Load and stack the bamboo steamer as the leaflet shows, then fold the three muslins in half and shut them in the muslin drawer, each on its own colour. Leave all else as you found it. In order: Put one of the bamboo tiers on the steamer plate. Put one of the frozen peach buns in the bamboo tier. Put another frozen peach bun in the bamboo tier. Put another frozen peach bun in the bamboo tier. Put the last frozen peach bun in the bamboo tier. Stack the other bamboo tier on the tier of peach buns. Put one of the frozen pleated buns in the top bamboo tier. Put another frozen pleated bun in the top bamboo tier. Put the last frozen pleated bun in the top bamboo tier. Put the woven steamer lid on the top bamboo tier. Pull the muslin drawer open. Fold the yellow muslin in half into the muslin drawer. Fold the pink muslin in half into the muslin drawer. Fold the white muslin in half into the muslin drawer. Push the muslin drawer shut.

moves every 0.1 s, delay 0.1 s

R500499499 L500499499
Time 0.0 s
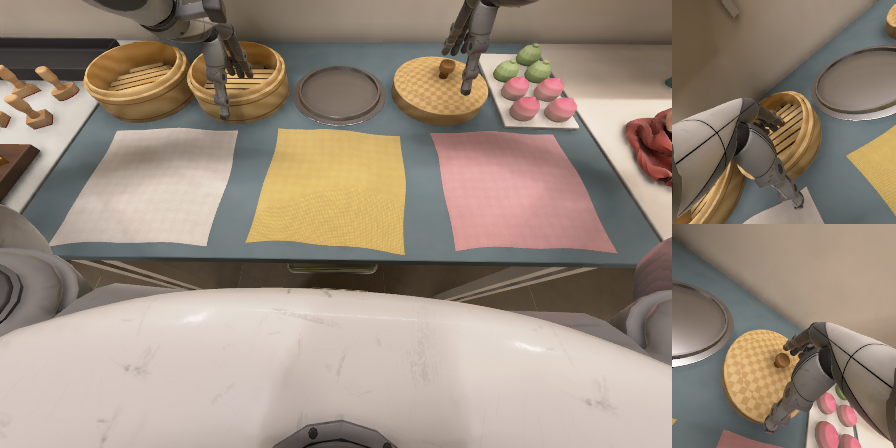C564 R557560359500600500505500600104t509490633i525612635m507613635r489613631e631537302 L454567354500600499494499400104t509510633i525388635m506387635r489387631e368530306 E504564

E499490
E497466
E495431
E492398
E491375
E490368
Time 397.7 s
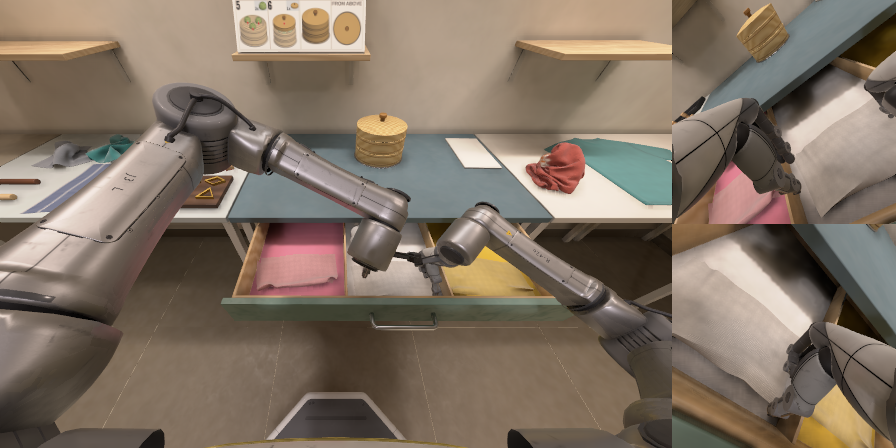C546 R568648331511594467500533594015t511505634i521535583m506538578r488593631e632601272 L521627340499600503500503400020t511496634i520464627m506455630r489449632e448536333 E500546

R500503499i500501497
Ri500502497
R499501499
hold
Ri500500499
Rr501502501
R500501499r501503501
R500500500r502504501
R500500502r501505501
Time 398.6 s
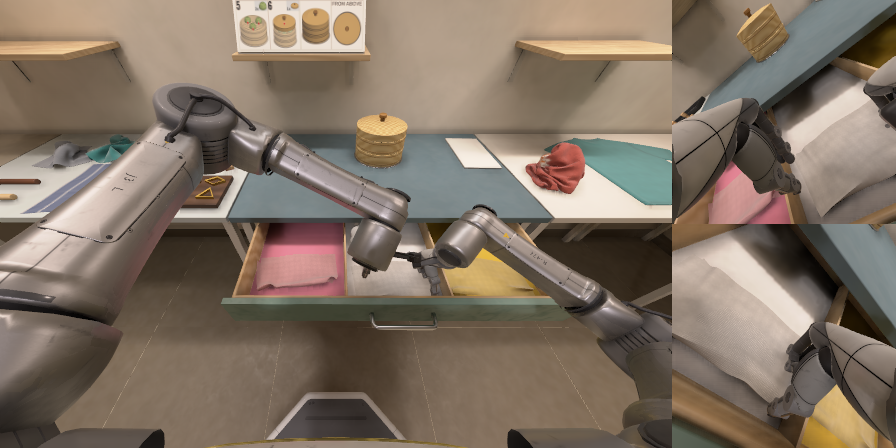C546 R568649331512594468500532595017t511505634i521538578m506538578r489592631e632602272 L521627340499600503500503400020t511496634i520464627m506455630r489449632e448536333 E500546

R500500505r500504501
R499501507r499502500
R498501508e495504504
R498501507r500502500
R499501506r500503500
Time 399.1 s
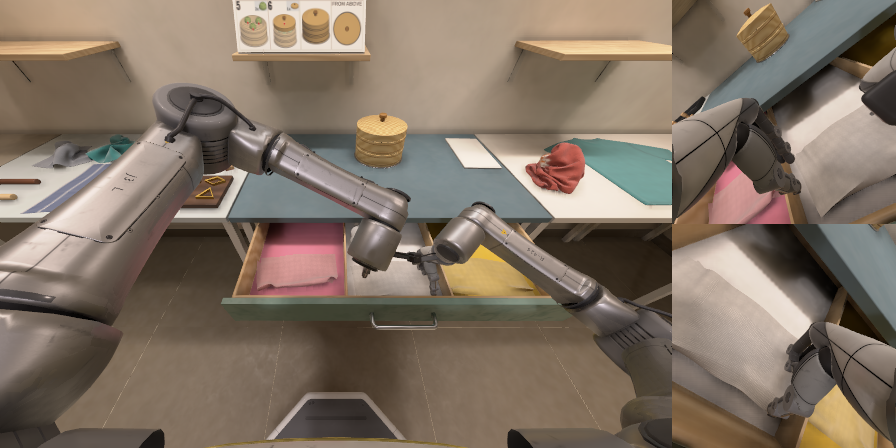C546 R568649335512594468500532595017t511505634i521538578m506538578r489590631e630603274 L521627340499600503500503400020t511496634i520464627m506455630r489449632e448536333 E500546

R500500507
R500500507
R500501507
R499501505
R499501504r500505500
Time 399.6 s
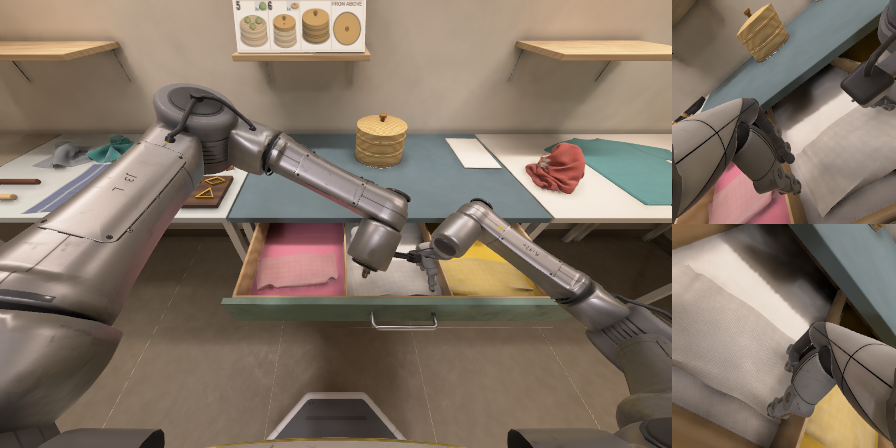C546 R568650338512594468500532595017t511505634i521538578m506538578r489589631e629602276 L521627340499600503500503400020t511496634i520464627m506455630r489449632e448536333 E500546

hold
R499501501r500507501
Rr500508501
Rr500509501
Rr501511500
R499500499r501513500
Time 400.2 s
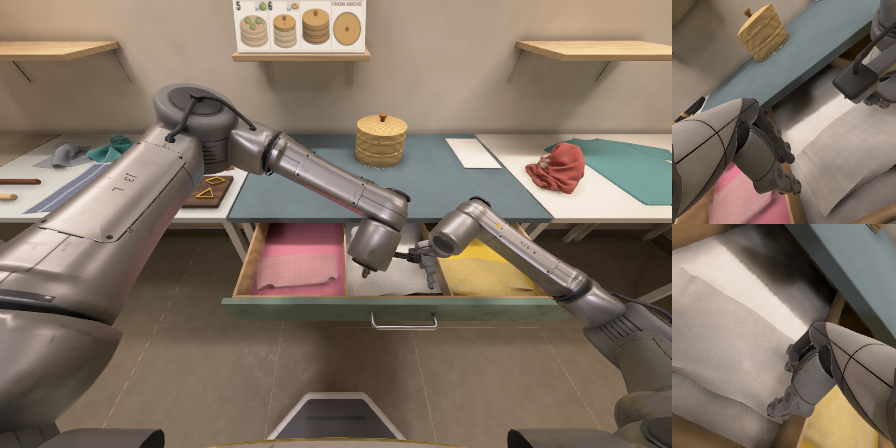C546 R568650340512594468500532595017t511505634i521538578m506538578r488590631e629602277 L521627340499600503500503400020t511496634i520464627m506455630r489449632e448536333 E500546

R499498499r501513499
R499494499r500511500
R500486500r500504500
R500479501r500494501e501494506
R500474503r500491501
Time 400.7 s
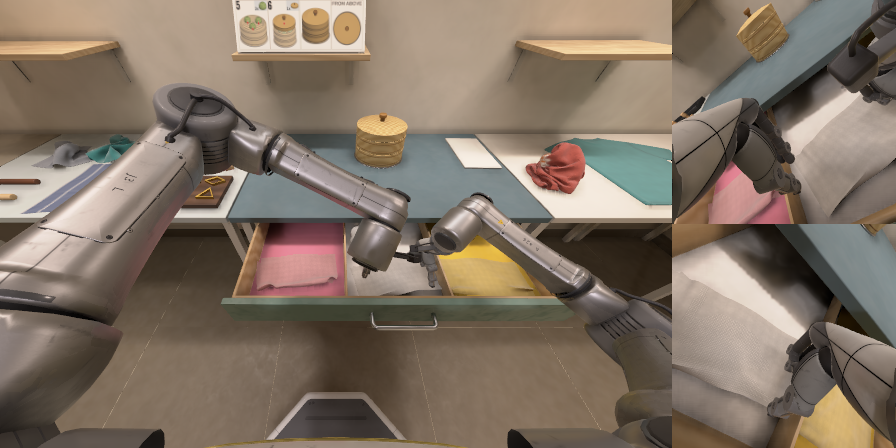C546 R568646339511594468500532595016t511505634i521538578m506538578r489602631e629601278 L521627340499600503500503400020t511496634i520464627m506455630r489449632e448536333 E500546

R499475504e503485512
R501480505r499497500e504482512
R501487504e504484509
R500493502
hold
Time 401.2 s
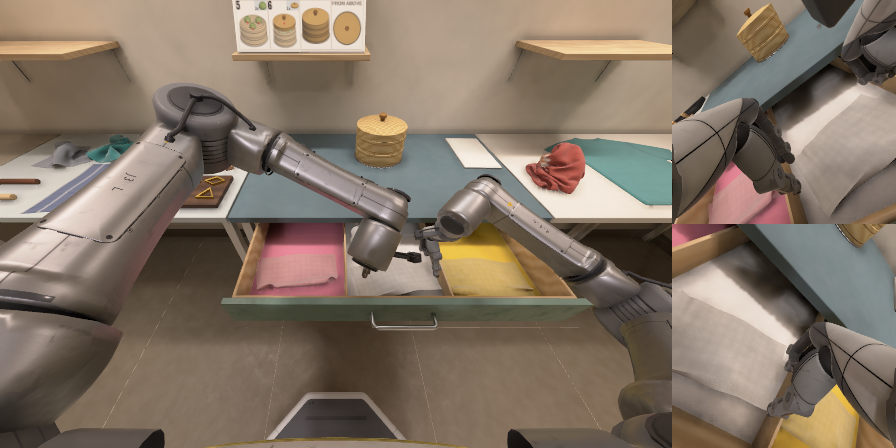C546 R568636342511594468500533595017t511505634i521538578m506538578r488593632e631593283 L521627340499600503500503400020t511496634i520464627m506455630r489449632e448536333 E500546

hold
R498499500
R496500501
R492502505
R489504508
R487507510
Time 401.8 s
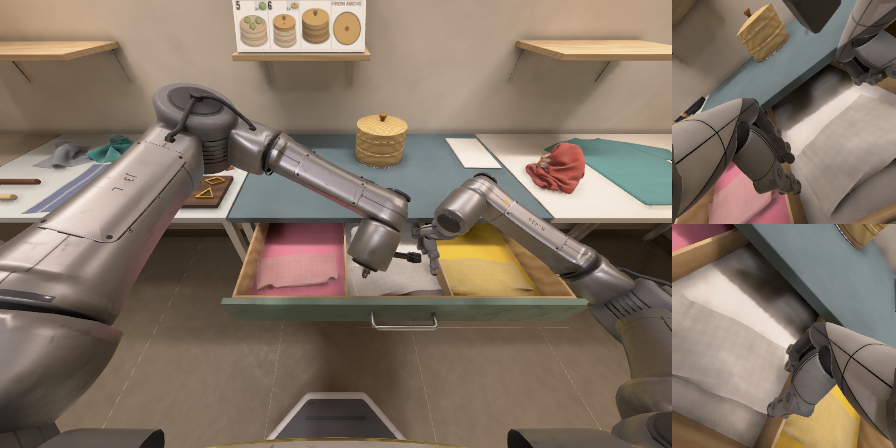C546 R566637343511594467500533594017t511505634i521538578m506538578r488593632e630594284 L521627340499600503500503400020t511496634i520464627m506455630r489449632e448536333 E500546

R488509509
R490511508
R491511507
R493512506
R494512504
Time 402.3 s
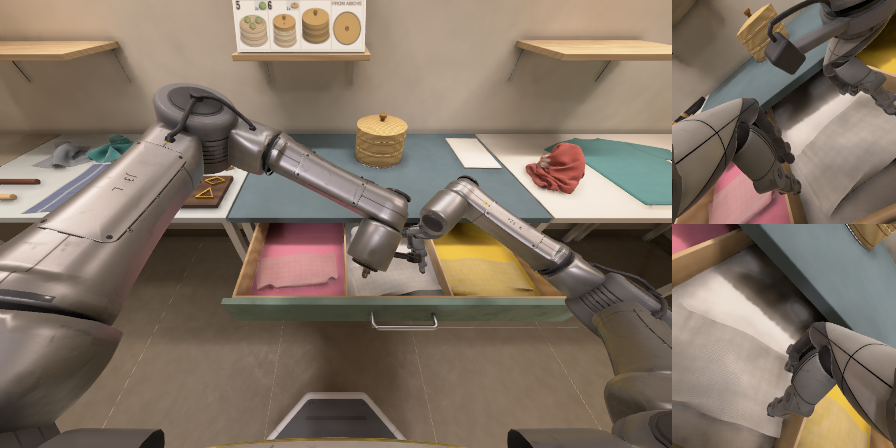C546 R561643348511594467500533594017t511505634i521538578m506538578r488593632e624597289 L521627340499600503500503400020t511496634i520464627m506455630r489449632e448536333 E500546

R496510502
R498506500
hold
hold
hold
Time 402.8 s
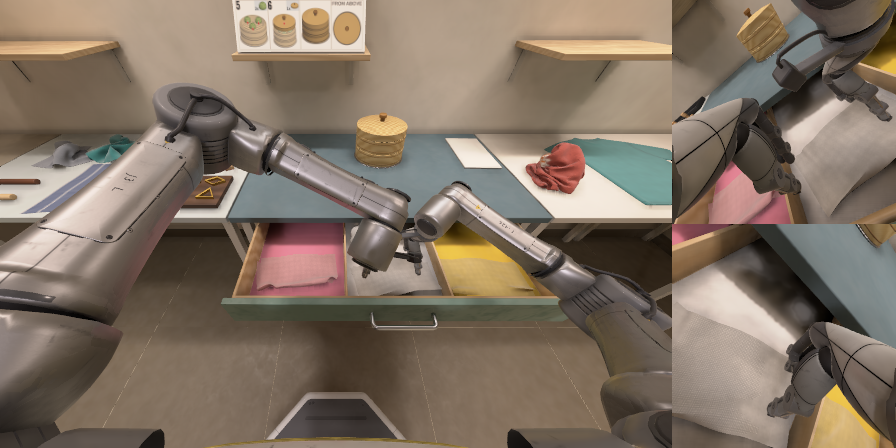C546 R560647349511594467500533594017t511505634i521538578m506538578r488593632e623599289 L521627340499600503500503400020t511496634i520464627m506455630r489449632e448536333 E500546

R499500500
R500502500
R500505500e498506498
R500506499
R499505499
R499503498
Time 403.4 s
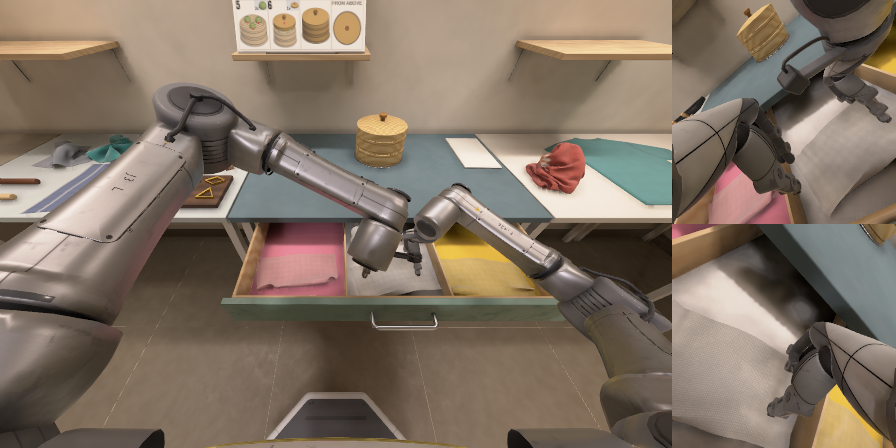C546 R560649349511594467500533594017t511505634i521538578m506538578r488593632e623600288 L521627340499600503500503400020t511496634i520464627m506455630r489449632e448536333 E500546

hold
R500501498r501500500
hold
Rr502500500
Rr501501500
R500501498r500501500
hold
R501501496
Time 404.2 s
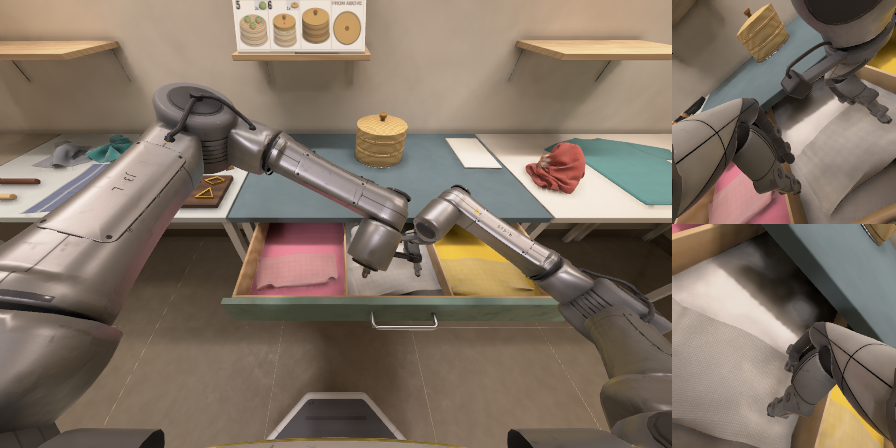C546 R561649349512594468500532595017t511505634i521538578m506538578r489592631e623600288 L521627340499600503500503400020t511496634i520464627m506455630r489449632e448536333 E500546

R502501495
R504501494
R504501494
R504501493
R504501493r499501501
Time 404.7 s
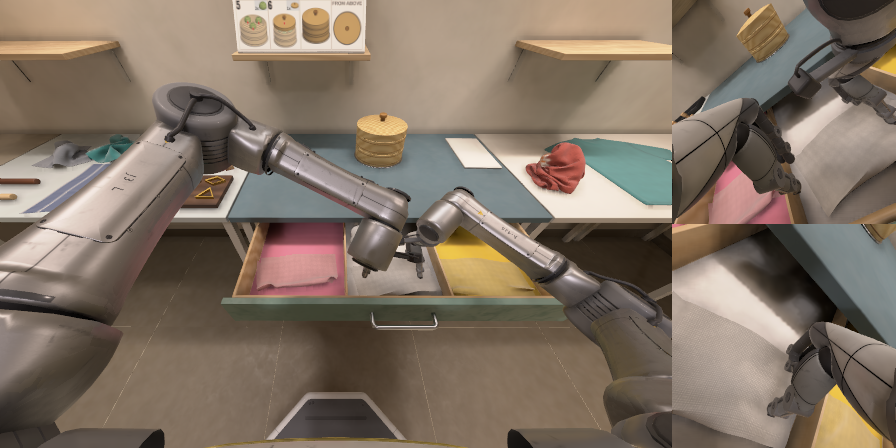C546 R562649348512594468500532595017t511505634i521538578m506538578r489592631e624600286 L521627340499600503500503400020t511496634i520464627m506455630r489449632e448536333 E500546

R504500494
R503500494r499502502
R503501493
R503501492r499503501
R503502493
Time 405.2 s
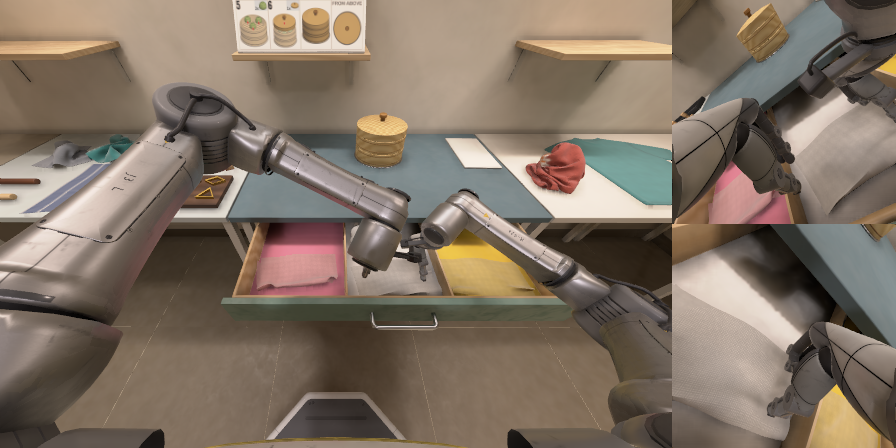C546 R564649345512594469499532595017t511505634i521538578m506538578r488593632e627599284 L521627340500600503500503400020t511496634i520464627m506455630r489449632e448536333 E500546

R503502494r500502500
R502502495r501500499
R501502495r501499499
Rr501498499
Rr501498500
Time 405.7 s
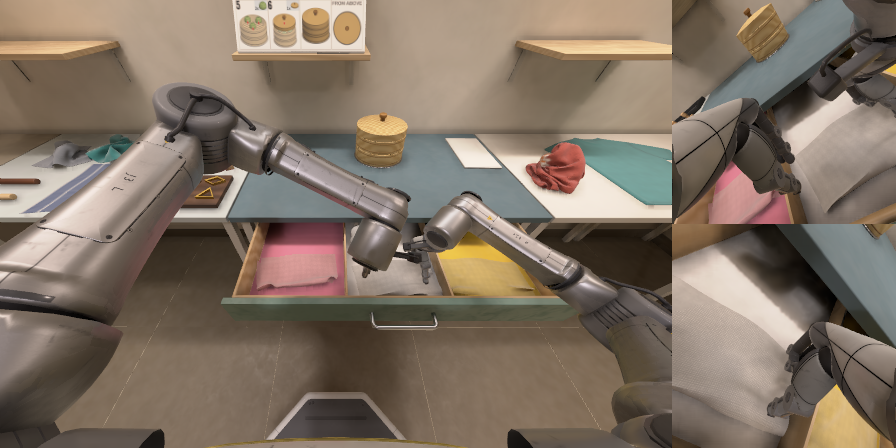C546 R565649343512594469500532595017t511505634i521538578m506538578r489593630e628599282 L521627340499600503500503400020t511496634i520464627m506455630r489449632e448536333 E500546

Rr500499501
Rr500500501
Rr499501501
R500497499
R500493499
R499485499r500501500e501497502
R499478499501500501500e501495503
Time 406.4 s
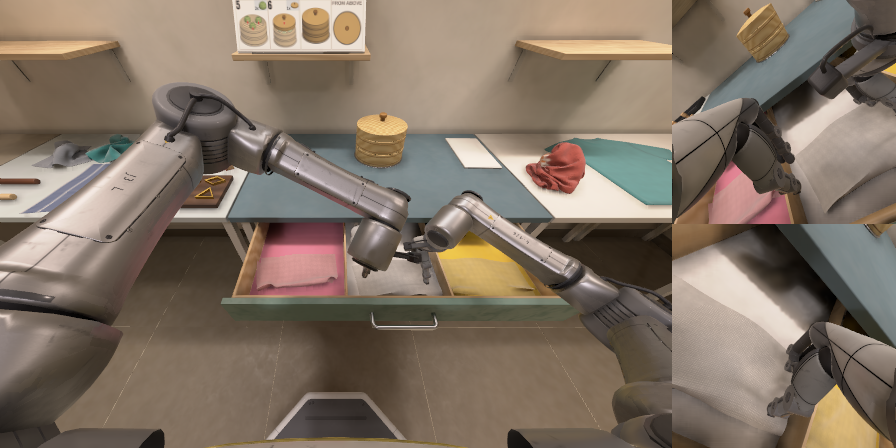C546 R565648343511594468500533595016t511505634i521538578m506538578r488592631e628598282 L521627340499600503500503400020t511496634i520464627m506455630r489449632e448536333 E500546

R500474498504500502500e506492498
R502472496508500503500e511491492
R504472493510501503500
R505473490510501503500
R507475490509501503500
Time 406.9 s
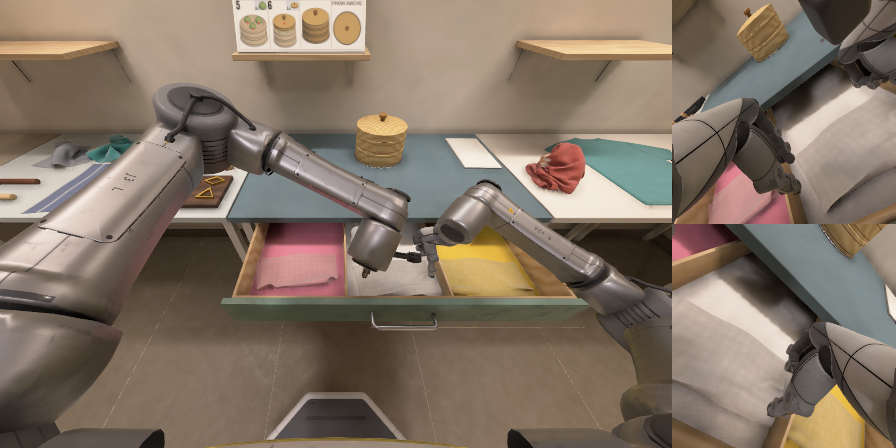C546 R566636342508597477499523597016t511505634i521538578m506538578r489593631e633594279 L521627340499600503500503400020t511496634i520464627m506455630r489449632e448536333 E500546

R507479491508500503500
R506486493506500502500
R504492496504500501500
hold
R500498500
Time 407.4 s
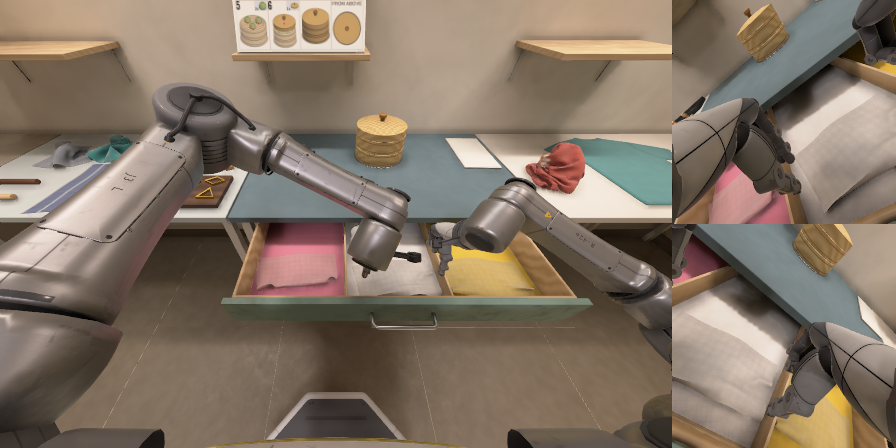C546 R569627339504599490499510599016t511505634i521538578m506538578r489593631e639589272 L521627340499600503500503400020t511496634i520464627m506455630r489449632e448536333 E500546

hold
hold
R501497499t502514500i500500517m500503521r500490500 L500497496t504478500i503489505m501484505r500488500
R504494499t502511500i503524549m501544557r500493500 L501495492t504475500i505473508m501481505
R509489500501501501500t501505499i504549553m501549551r500499500 L502490486499500500500t504476500i504475507
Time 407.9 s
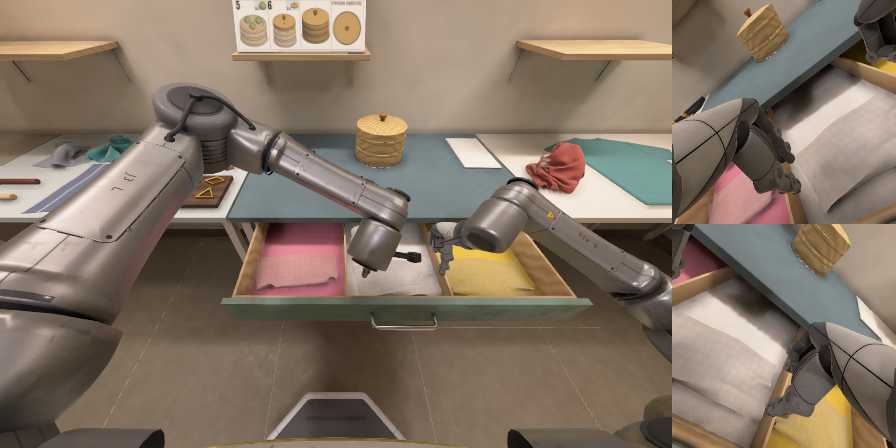C546 R570627339504599490499510599009t512512635i521537590m505539593r489587631e640588271 L521627339500600503500503400016t513485635i522458630m506447633r489442631e449535333 E500546

R513486500502501501500t499495500m501545527r500507500e508492490 L504486481498500500500t502485500
R516482500503500501500t498490499i501536509m500521504r500510500e511489486 L505483475498500500500t502490500m500499500
R519480500503500501500t498489500i500520501m500515501r500511500e512487484 L505483472497500500500t501495499i500500499m500501500
R521480500503500502500t498489499i500516500m500514500r500511500 L506486470497500500500t501497500i500499500m499500500
R521482501503500502500t498489500i500512500m500513500r500511500 L507490471497500500500i500499500
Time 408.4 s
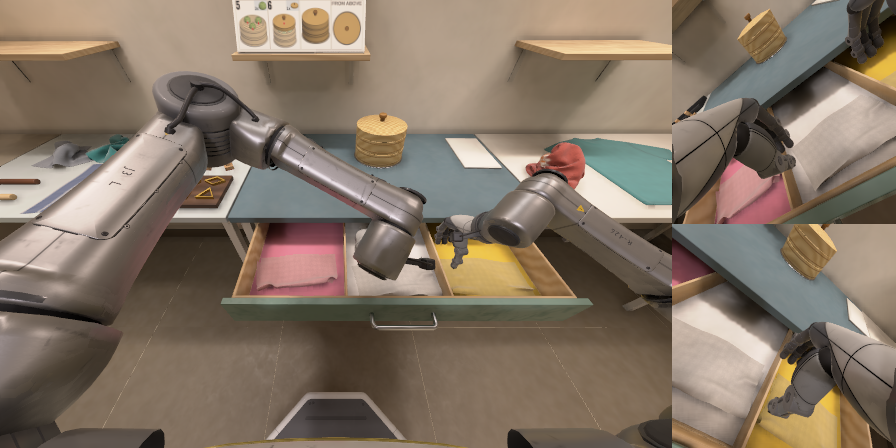C546 R577619340501600494499506600076t511505634i525597635m506596635r489598631e645582264 L523620328500600500500500400010t516463634i525438635m507437635r489437632e453531332 E500546

R521483500t498489500i500507501m500512500r500510500 L508496470497500500500
R521484499502500501500t499491500i500508500m500510500r500510500 L508499469497500500500
R521485499503500500500t499495499i500506499r500506500 L509501467497500500500m501500500
R522485500503500500500 L509502466
R523486499503500500500 L509503465498500500500
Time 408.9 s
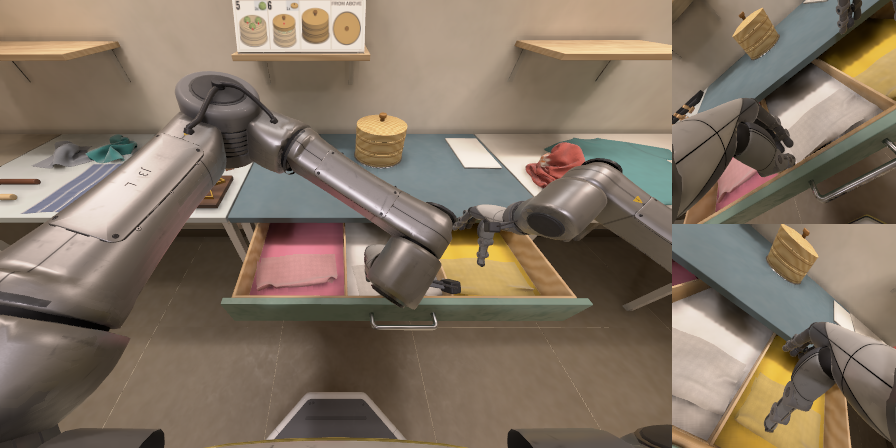C546 R587612340500600498499502600104t509491633i525611635m506612635r488613631e650574256 L527618314500600495501495400010t516462635i525437635m506437635r489437632e461532331 E500546

R524487499e507487480 L508503466497500500500
R524489499502500500500 L507502468
R524489499502501500500 L507502471498500500500
R525489499503501500500 L507505475498501500500
R526489500 L507511478
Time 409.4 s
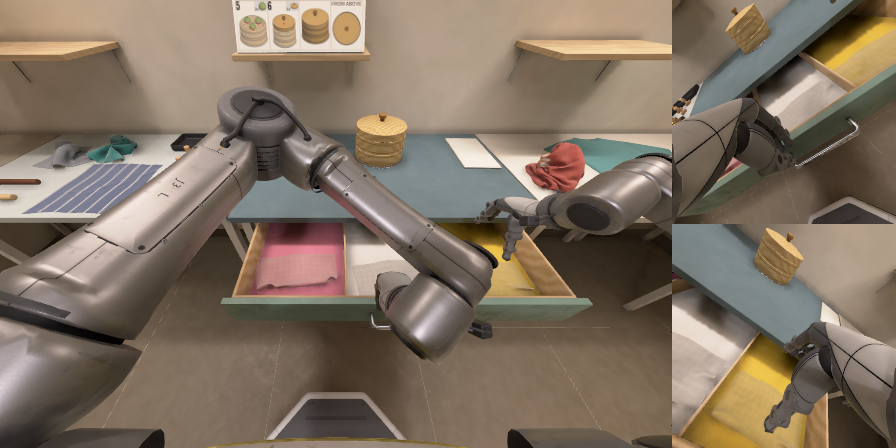C546 R601605341499600502500498600104t509490633i524609636m506612635r488613631e654564244 L532620296500600492501492400010t516462635i525437635m507437635r489437632e475537327 E500546

R526489500502500500500 L507520479499500500500
R526488500503500499500e502496483 L506528480
R527489498504500499500 L503532485499500500500
R527489497503500500500 L501532491e500544499
R527490496502500500500 L500531497e490554501
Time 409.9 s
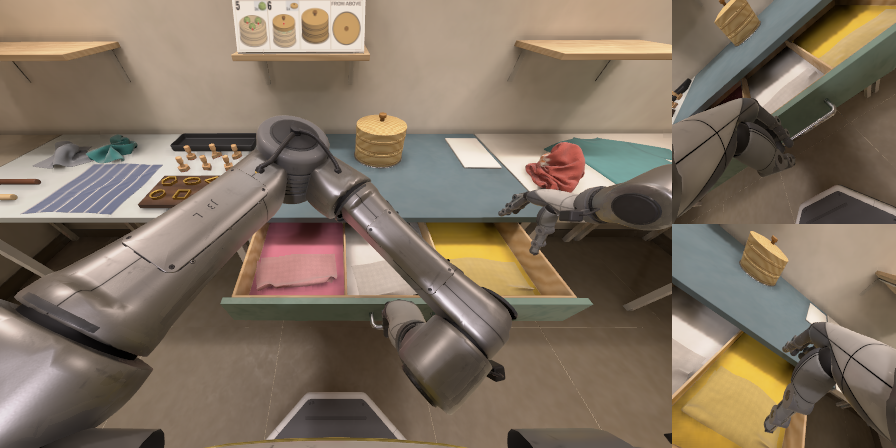C546 R614600341499600507499493600104t509490633i524609636m506612635r488613631e655562237 L535631288499599490500490401010t516462635i525437635m507437635r489437632e483545325 E500546

R525491497502500500500 L498530500e485556500
R523492497 L497528501e486546498
R521493498 L498524500e487539497
R515494499 L499517500e490528497
R508496499 L499511500e493520497
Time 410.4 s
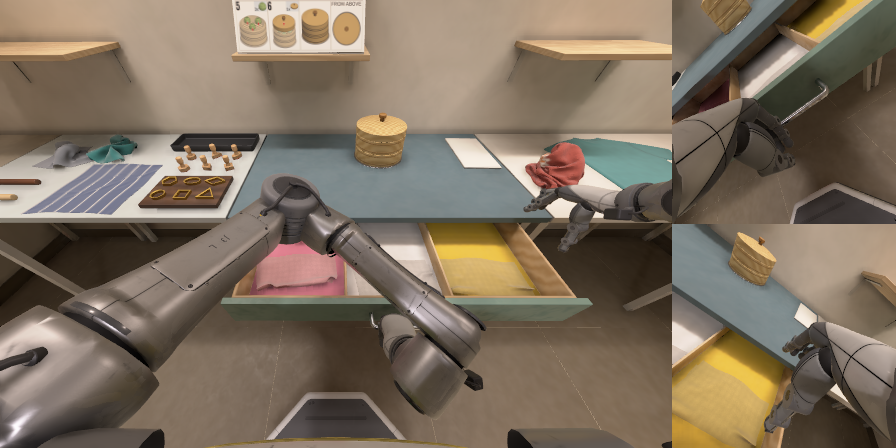C546 R628596340499600510499490600104t509490633i524609636m506612635r488613631e655563229 L535647288499599489500489401010t516462635i525437635m507437635r489437632e476573324 E500546

R503497499 L499505500e496511498
hold
Lm500497501
Lm500496501
L498501501
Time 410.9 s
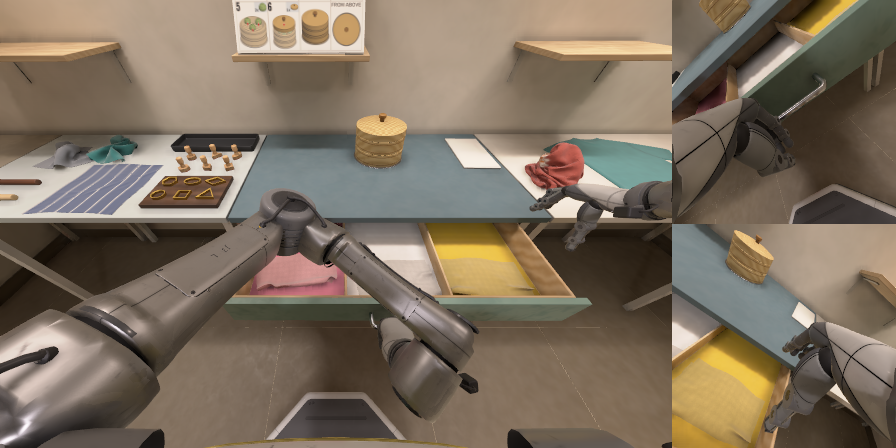C546 R629596340499600510499490600104t509490633i524609636m506612635r488613631e655563229 L535649288499600491500491400008t516462635i525437635m507440634r489437632e476575323 E500546

L498501505m500495502e493503502
L498501509m499494502e490505502
L498501511500500500500e493499503
L498501512m499493502e496492504
L498500512500499500500e496491504
L499500512500499500500m500493502
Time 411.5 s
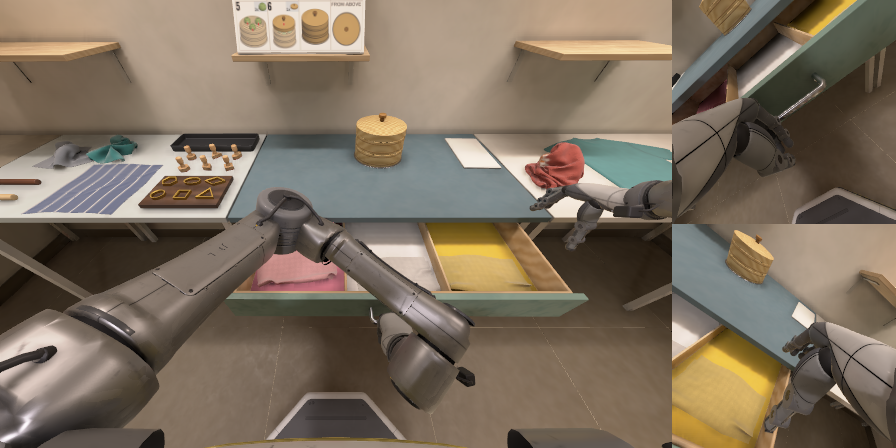C546 R629595340499600510499490600104t509490633i524609636m506612635r488613631e655563229 L535649292499600492500492400009t516462635i525437635m506438635r489437632e474574325 E500546

L498500512501500499500
L498500513503500499500m501493501
L498500515504500500500
L499499517505499500500e503486503
L499498519506500500500e507478503
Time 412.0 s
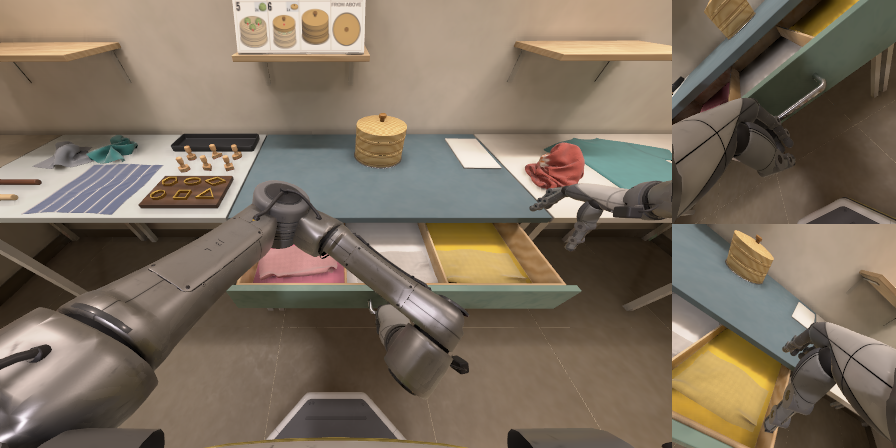C546 R629596340499600510499490600104t509490633i524609636m506612635r488613631e655563229 L535649297499600496500496400010t516462635i525437635m506437635r489437632e473572326 E500546

L499498520506500500500e505480503
L498498521506500500500
L498498521506500499500
L499498521506500500500
L500499521506500500500
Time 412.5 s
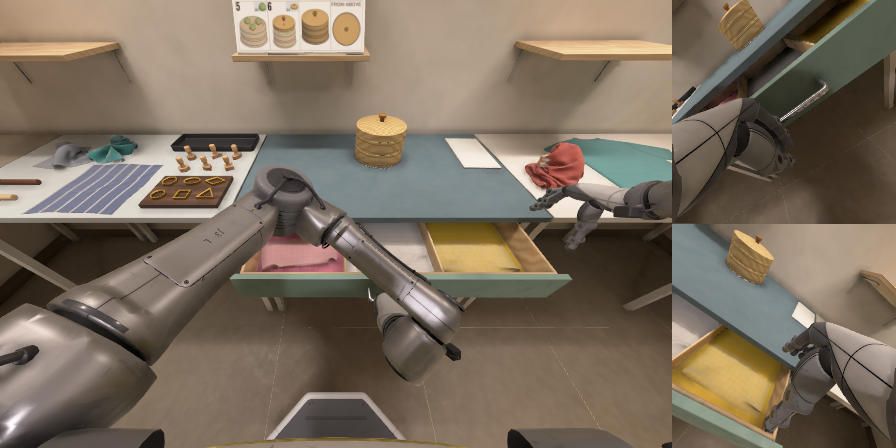C546 R629596340499600510499490600104t509490633i524609636m506612635r488613631e655563229 L534649308500600507500507400010t516462635i525437635m507437635r489437632e474564327 E500546

L500499521507500500500m500494502
L500499521507500500500
L499499521506500500500m500494503
L499499521506500499500
L498499521507500499500
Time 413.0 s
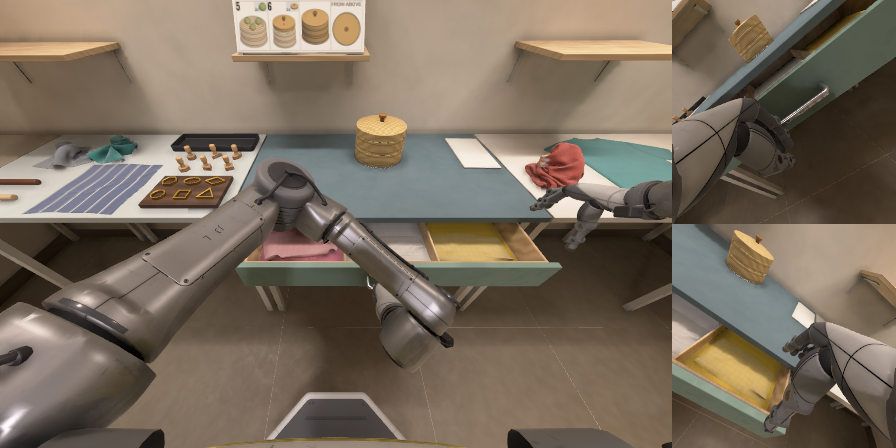C546 R629596340499600510499490600104t509490633i524609636m506612635r488613631e655563229 L535649317499599517500517401010t516462635i525437635m506437635r489437632e475562327 E500546

L498499520507500500500
L498499521507500500500
L499499521507500500500
L498499522507500500500e498499501
L497498521506500500500
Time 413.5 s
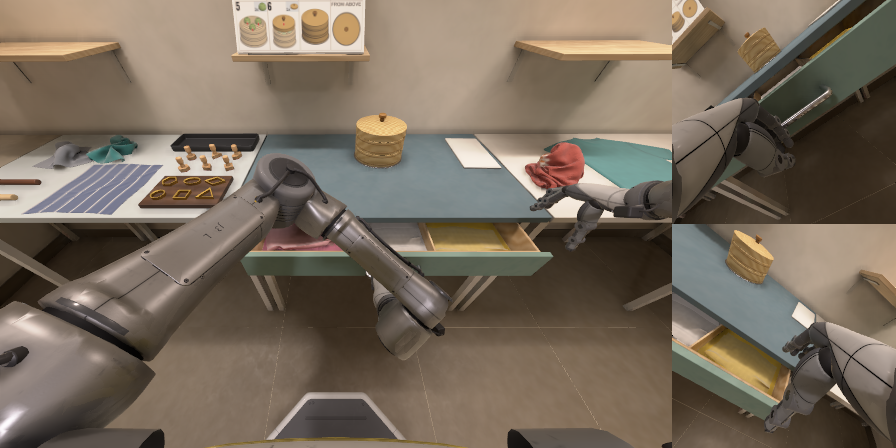C546 R629596340499600510499490600104t509490633i524609636m506612635r488613631e655563229 L535649328499596529500529404009t516462635i525437635m506437636r489437632e475560327 E500546

L497497522507499500500m501494501
L498497522507499500500
L499498521507500499500
L500498521506500499500m500492503
L500499521506500500500
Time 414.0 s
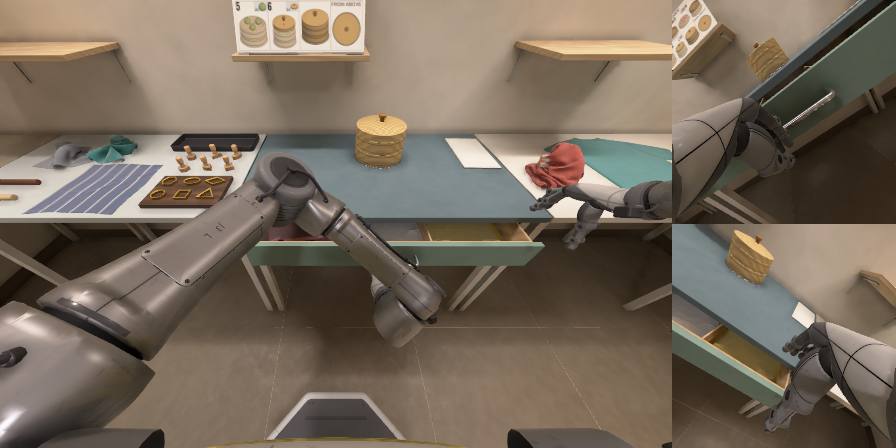C546 R629596340499600510499490600104t509490633i524609636m506612635r488613631e655563229 L534649338499592538500538408009t516462635i525437635m507439634r489437632e475560327 E500546

L500499522506500500500m500491503
L500498521505500500500
L500497521504500500500
L500497521504500500500m501491502
L500498522505500499500
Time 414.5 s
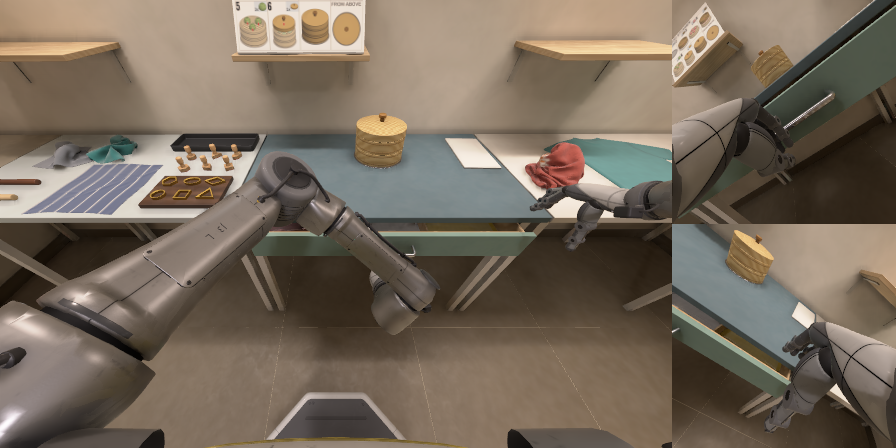C546 R629596340499600510499490600104t509490633i524609636m506612635r488613631e655563229 L535649348499589546500546411009t516462635i525437635m506438635r489437632e476559327 E500546

L499498521505501499500e497502501
L499497521504501500500e497502501
L499498519503500500500
L499498517503500500500m500492503
L499499515503500500500
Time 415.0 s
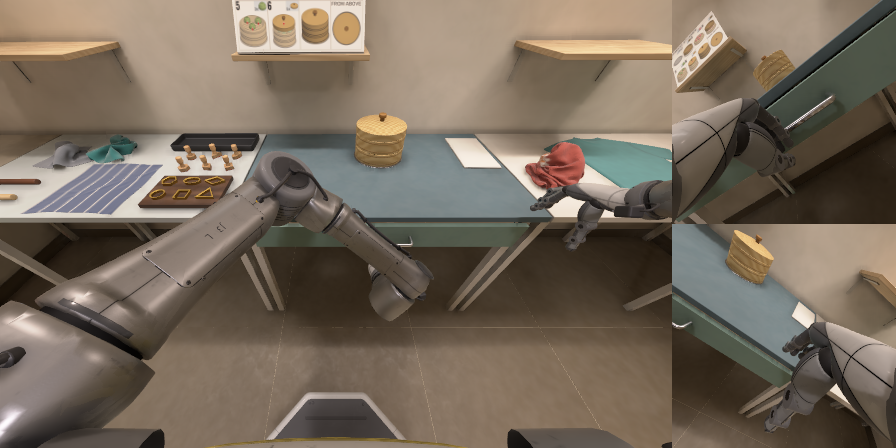C546 R629595340499600510499490600104t509490633i524609636m506612635r488613631e655563229 L535648358499585552500552415010t516462635i525437635m507437635r489437632e475560327 E500546

L499498514503500500500
L499498512503500499500
L499498510m500494502
L499498510
L499498510
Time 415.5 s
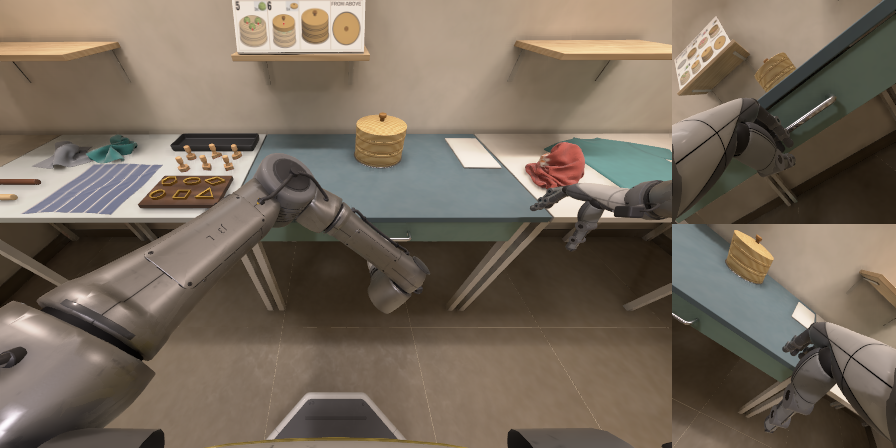C546 R629595340499600510499490600104t509490633i524609636m506612635r488613631e655563229 L535648364500583556500556417010t516462635i525437635m506436636r489437632e475560327 E500546

L498498508m500495502
hold
hold
hold
L499498502
L499499503m500496501
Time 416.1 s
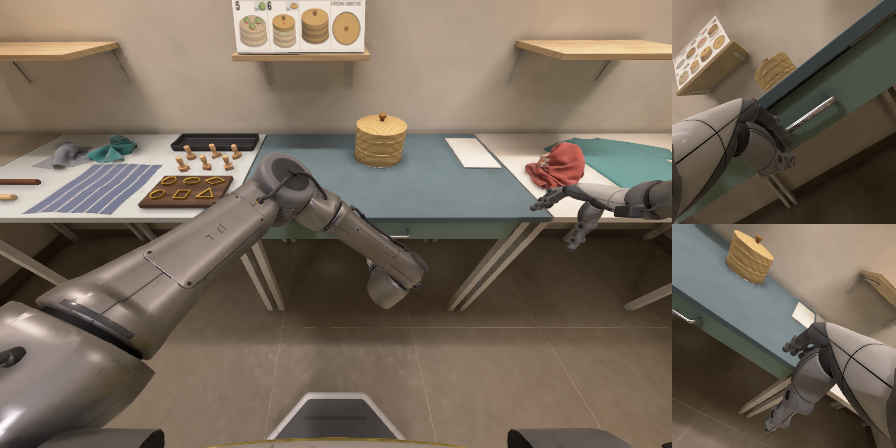C546 R629595340499600510499490600104t509490633i524609636m506612635r488613631e655563229 L535648366500583556500556417010t516462635i525437635m506436636r489437632e475560327 E500546

L500499505
L500499507
L499498509500500500500
L498498509
L498498509
